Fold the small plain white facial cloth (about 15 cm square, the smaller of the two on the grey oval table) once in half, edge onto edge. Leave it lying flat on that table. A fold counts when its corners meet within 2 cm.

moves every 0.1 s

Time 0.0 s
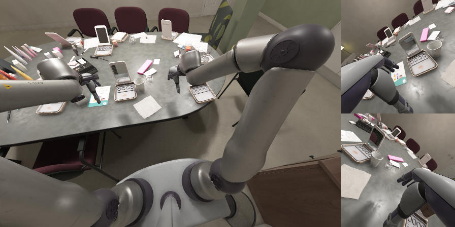C558 R503624381500600500462500592106t516488636i528615637m505616638r482616634 L399614358501600500538500407106t516512636i528385637m505384638r482384634

hold
R492503495502499500500t500506501i499494501m500494500r501494500
R479507487504496499500t500511501i499489501m500488500r501488500
R468512479505494499500t500511501i499488500m500488500r501488500
R464517476506493499500t500512500i499490500m500488500r501489500
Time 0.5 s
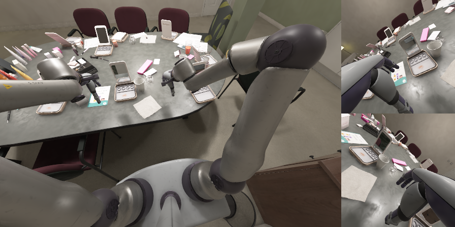C558 R494628375502600506456495590087t517499637i527602638m505604638r483604634 L399614357500600500538500407106t516512636i528385637m505384638r482384634

R463522476506494499500t500511500i499490500m500488500r501489500
R463525476505495500500t500511500i499489500m500488500r501489500
R464527477503496501500t500511500i499490500m500488500r501489500
R467529479502497500500t500510500i499490500m500488500r501488500
R471531482501498500500t500509500i499489500m500488500r501488500
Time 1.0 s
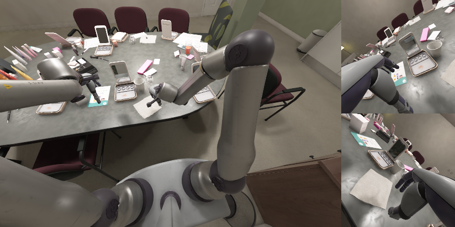C558 R474642363503599513449490586053t517516637i526586638m506584638r485585634 L399614357500600500538500407106t516512636i528385637m505384638r482384634

R475533484t500509500i499488500m500489500r501488500
R481529488t500509500i499493500m500495500r500494500
R486524491t500500499m500499500r500496500
R492515495t501509498i499492498m500495499
R496510497t500502500i500497500m500498500
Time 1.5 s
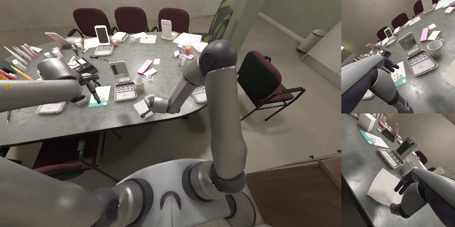C558 R466655358502599513449489586031t517527636i524573638m506575638r486576634 L399614357500600500538500407106t516512636i528385637m505384638r482384634

R498504499t500503501i500499500
R499502500t500505500i500498500m500499500
Rt500501500i500501500m500501500
hold
Rm500501500
R501506500
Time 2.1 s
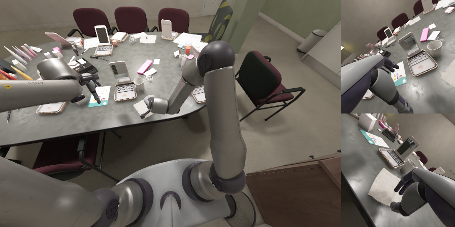C558 R466656358502599513449490585030t517529637i525575638m506575638r486576634 L399614357501600500538500407106t516512636i528385637m506384638r482384634

R501517501
R501522501
R500521500
R500517500
R500513500
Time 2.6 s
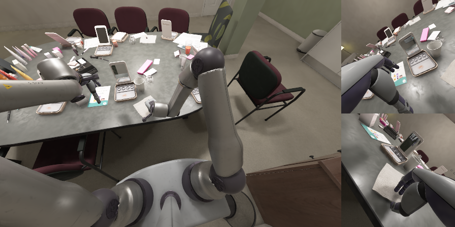C558 R466665358502599513449490586031t517528637i525575638m505575638r486576634 L399614357500600500538500407106t516512636i528385637m505384638r482384634

R500508500
hold
hold
R499503501t500502500i500496500m500497500r500496500
R498503502t500504500i500495500m500495500r501494500
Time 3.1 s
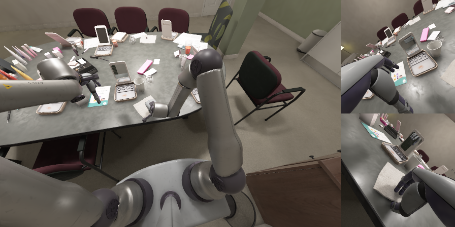C558 R466667358502599513449490586029t516528637i524573638m505573638r486573634 L399614358501600500538500407106t516512636i528385637m506384638r482384634

R498503504i500495500m500495500r501494500
R498503504i500495500m500495500r501494500
R498503504t500504500i500495500m500495500r501494500
R498503503i500495500m500495500r501494500
R498503503t501504500i499495500m500495500r501494500
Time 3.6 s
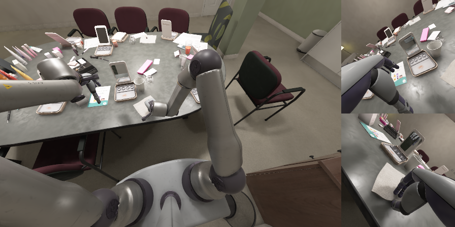C558 R465667360502599513449490586016t516532637i524565638m506565638r487564634 L399614357501600500538500407106t516512636i528385637m505384638r482384634

R498503503t501504500i499494500m500495500r501494500
Rt501505500i499494500m500495500r501494500
R499502501t501505500i499494500m500495500r501494500
Rt501505500i499494499m500495500r501494500
R500501501t501505500i499493499m500495500
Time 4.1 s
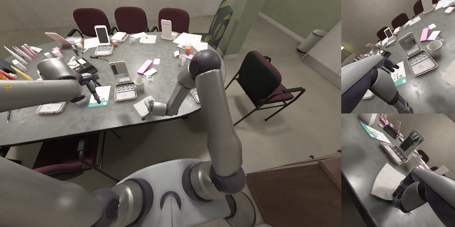C558 R464667361502599513449490586004t516537637i523557638m505557638r488554634 L399614357501600500538500407106t516512636i528385637m505384638r482384634

R499493502498500499500t501506500m500495500
R498484503496500497500t500507500m500495500
R495476507494501496500t500504499i500497499m500499499
R492472511493501496500t501510497i499493498m500497498
R487474515494500497500t501516495i499490496m500495497
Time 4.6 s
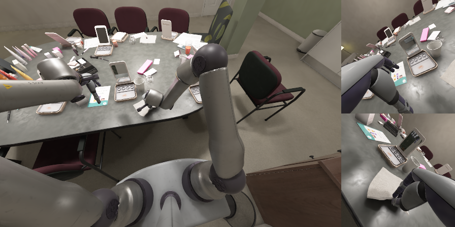C558 R462656365507600503450501586000t516538638i523556638m506554638r488553634 L399614357500600500538500407106t516512636i528385637m505384638r482384634

R484479519495498498500t502519494i499489495m500494497
R484486519496496500500i499489496m500495498
R486492517496496501500
R491496513498497501500
R494498507
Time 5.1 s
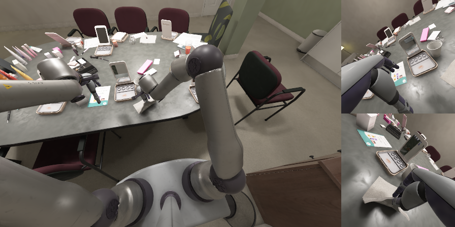C558 R455651373507600497445506583000t516539638i523556638m506553638r488553634 L399614357500600500538500407106t516512636i528385637m505384638r482384634

R498499504500499500500
hold
hold
hold
hold
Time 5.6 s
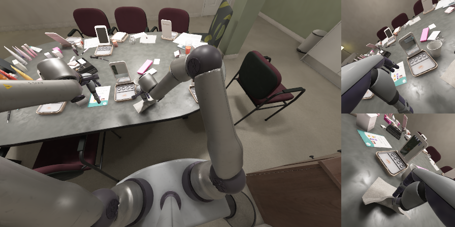C558 R455651374507600497444506583000t516539638i523556638m505553638r488553634 L399614357501600500538500407106t516512636i528385637m506384638r482384634

hold
hold
hold
hold
hold
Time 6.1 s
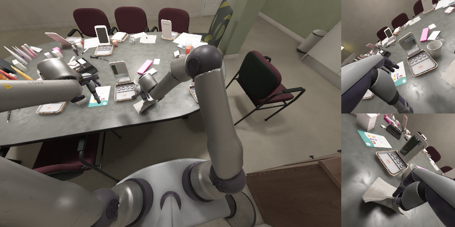C558 R455651374507600497444506583000t516539638i523556638m506553638r488553634 L399614358501600500538500407106t516512636i528385637m506384638r482384634

hold
hold
hold
hold
hold
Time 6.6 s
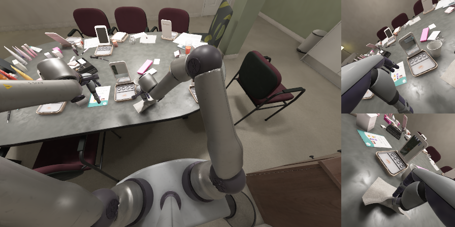C558 R455651374507600497444506583000t516539638i523556638m506553638r488553634 L399614358501600500538500407106t516512636i528385637m505384638r482384634

hold
hold
hold
hold
hold
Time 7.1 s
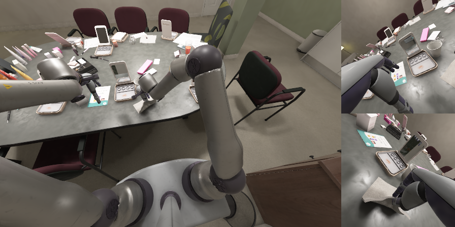C558 R455651374507600497444506583000t516539638i523556638m506553638r488553634 L399614358501600500538500407106t516512636i528385637m505384638r482384634

hold
hold
R494502507498498500500
R488504515496495501500
R486506517497495501500
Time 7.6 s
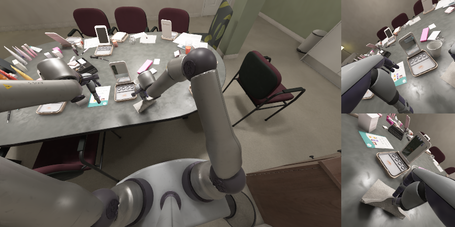C558 R451652378506600494440509580000t516539638i523556638m505553638r488553634 L399614357500600500538500407106t516512636i528385637m505384638r482384634

R487507516498497501500
R489511514
R490515513
R492516510
R493515509
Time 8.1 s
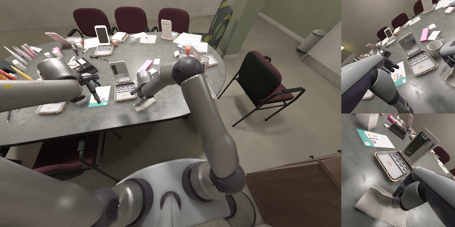C558 R446659384506600492439510579000t516539638i523556638m506553638r488553634 L399614357500600500538500407106t516512636i528385637m505384638r482384634

R495515507
R496514505
R498508503
hold
hold
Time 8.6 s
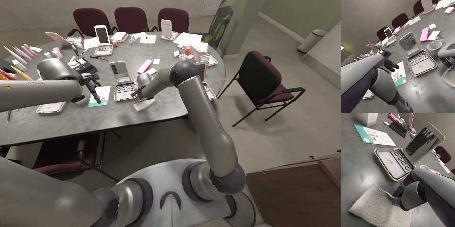C558 R444664386506600493439509579000t516539638i523556638m505553638r488553634 L399614358501600500538500407106t516512636i528385637m505384638r482384634

hold
hold
hold
hold
hold
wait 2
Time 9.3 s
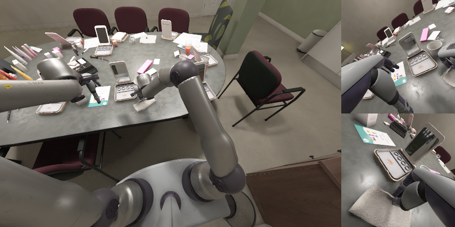C558 R444663386506600493439509579000t516539638i523555638m506553638r488553634 L399614357501600500538500407106t516512636i528385637m506384638r482384634

hold
hold
hold
hold
hold
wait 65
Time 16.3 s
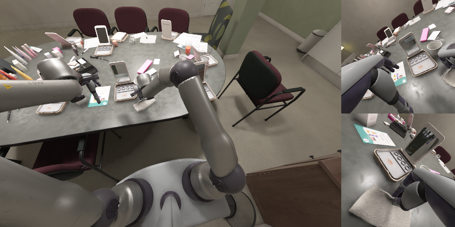C558 R444663386506600493439509579000t515539638i523555638m506553638r488553634 L399614357501600500538500407106t516512636i528385637m506384638r482384634

hold
hold
hold
hold
hold
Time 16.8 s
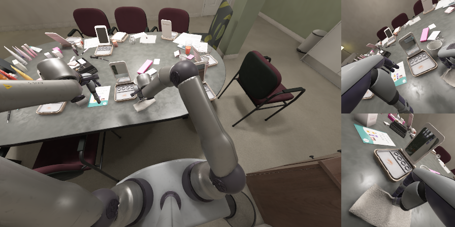C558 R444663386506600493439509579000t515539638i523555638m505553638r488553634 L399614357501600500538500407106t516512636i528385637m505384638r482384634

R499498501
R498497502
R498498502
R499500502
R499502501
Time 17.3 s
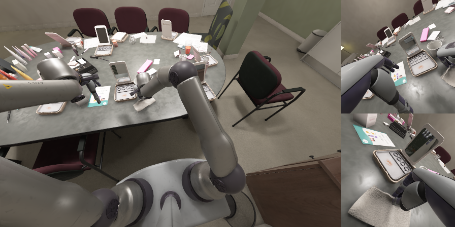C558 R444663387506600493439509579000t515539638i523555638m505554638r488553634 L399614358501600500538500407106t516512636i528385637m506384638r482384634

R499503501
R500502501
hold
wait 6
Rt502514495i499493497m500499498r500503500
Rt502503498i501506501m500509500r499508500
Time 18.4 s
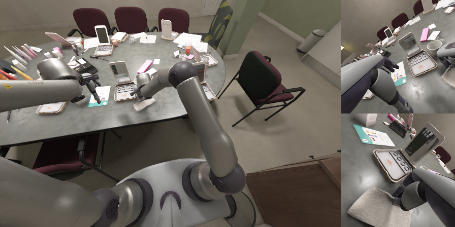C558 R444663388506600493439509579000t515539637i523555638m505555638r488554634 L399614357501600500538500407106t516512636i528385637m505384638r482384634

Rt501493499i501516500m500519501r498518500
Rt501490500i502516501m500514500r499514500
Rt500489500i501515499m500511499r499508499
Rt500495500i501506498r499506499
Ri500502499m500503500
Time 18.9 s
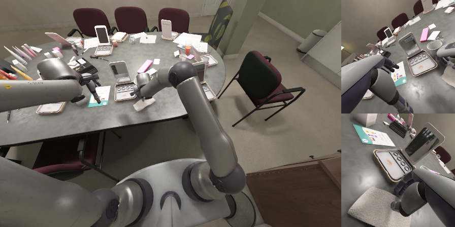C558 R444663388506600493439509579028t516529636i525574638m505574637r486572633 L399614357501600500538500407106t516512636i528385637m505384638r482384634

hold
hold
R500499500
R500498500
R500497499
R501496499
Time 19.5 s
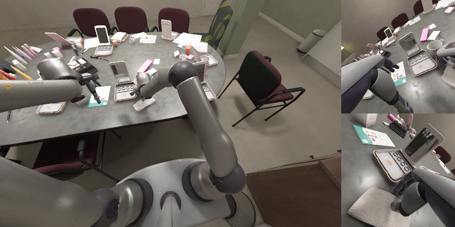C558 R444663387506600493439509579029t516529637i525574638m506574638r486574633 L399614357501600500538500407106t516512636i528385637m505384638r482384634

R501495499
R500495500
R500496500
R500497499
R500499499
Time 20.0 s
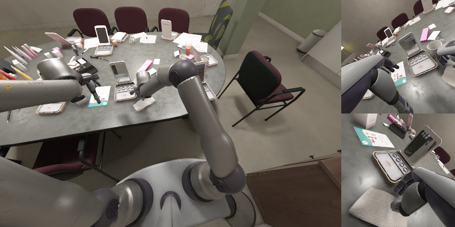C558 R444660387506600493439509579029t516529637i525574638m505574638r486574633 L399614357501600500538500407106t516512636i528385637m505384638r482384634

hold
hold
R502490497501500501500t500499500i500501500m500501500r500501500
R505478494502500502500t500493500i501506500m500506500r499507500
R510469493503500503500t500488500i501511500m500512500r499512500
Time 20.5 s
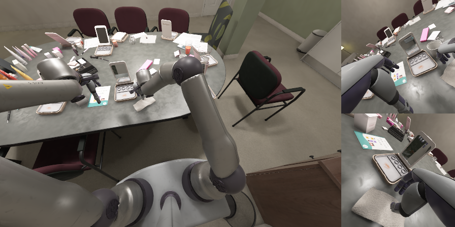C558 R445654385504600495439506579036t516525637i525578638m505578638r486579633 L399615358501600500538500407106t516512636i528385637m506384638r482384634

R514466493504500503500t500488500i501511500m500512500r499512500
R520464493503500503500
R526466493502500502500
R533469494i500501500
R537474494
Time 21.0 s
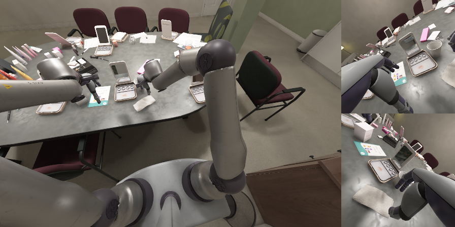C558 R459636382500600501439500579056t516516637i526587638m506588638r485588633 L399614358501600500538500407106t516512636i528385637m506384638r482384634

R539480495
R541485495
R538491496
R533495497
R519498498
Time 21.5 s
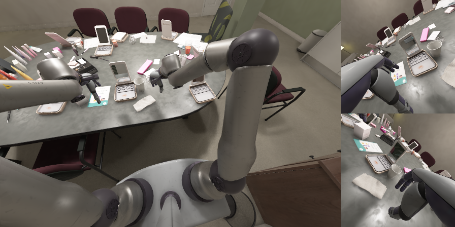C558 R478629379500600500439500579056t516515637i526587638m506588638r485588633 L399614357501600500538500407106t516512636i528385637m505384638r482384634

hold
hold
hold
hold
hold
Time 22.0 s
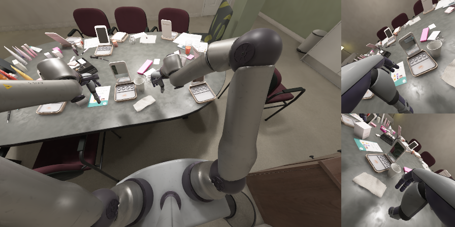C558 R479629379500600500439500579056t516515637i526587638m505588638r485588633 L399614357501600500538500407106t516512636i528385637m506384638r482384634

hold
hold
hold
hold
hold
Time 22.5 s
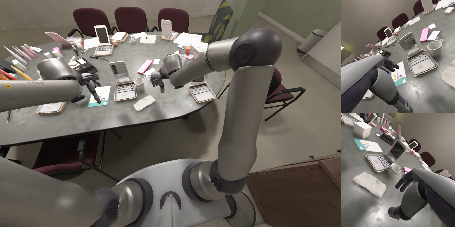C558 R479629379500600500439500579056t516515637i526587638m506588638r485588633 L399614357501600500538500407106t516512636i528385637m505384638r482384634

done
